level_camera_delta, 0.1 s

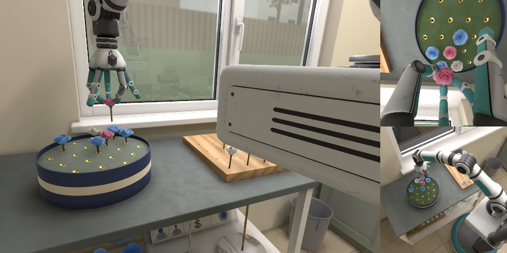R -248 116 694, 0 100 0, -88 0 47, 38, tips 0 -27 146, 100 -33 140, 16 22 146, -16 22 146, -95 -31 143. Base. Camera 347, 1 28 96, 100 -3 0

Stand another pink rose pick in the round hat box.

R455494490500499500485t500506497i500500500m497496498r503496498l495498496
